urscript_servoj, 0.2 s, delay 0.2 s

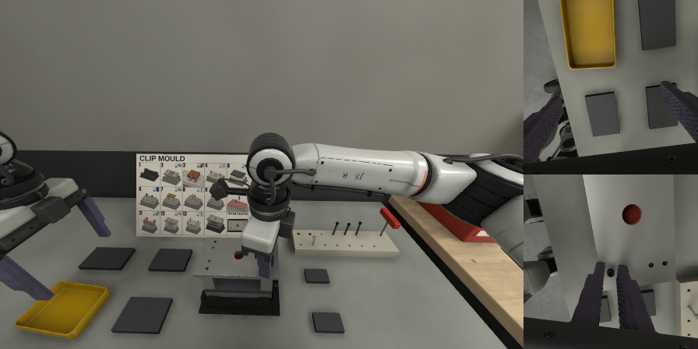R joints 95 17 -84 104 -84 96 -163, 384 -14 160, 0 0 -100, 95 -33 0, 17. L joints 133 75 -124 110 -78 93 -60, 393 394 179, 0 0 -100, 100 -4 0, 128. Torso joints 394. Base. Camera 160 -1 527, 86 -1 -51, -1 -100 0
servoj([1.6511, 0.2924, -1.4652, 1.8147, -1.4673, 1.6738, -2.8477]) # right
rq_move(222) # right
servoj([2.3144, 1.3102, -2.1678, 1.9173, -1.3611, 1.6266, -1.0497]) # left
rq_move(0) # left
set_torso([0.394])
set_base([0.000, 0.000, 0.0000])

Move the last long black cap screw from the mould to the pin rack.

servoj([1.6601, 0.2921, -1.4717, 1.8139, -1.4607, 1.6689, -2.5567]) # right
